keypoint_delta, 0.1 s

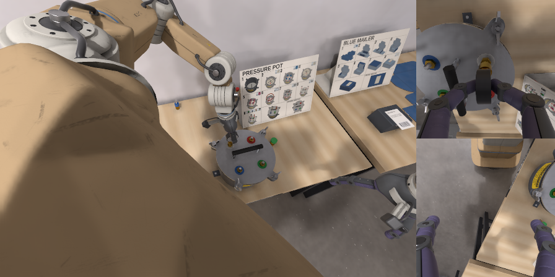R 368 457 74, 0 100 0, -57 0 82, 126, tips 0 -74 146, 0 74 147. L 90 600 357, 22 98 1, -26 4 97, 10, tips 0 12 145, 0 -15 146. Base. Head 55 60. Camera 826, 0 87 50, 100 0 0

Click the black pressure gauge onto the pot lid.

R500500500500500500500500500 L499506500503499489498500509t500471484i500542471 B500500500
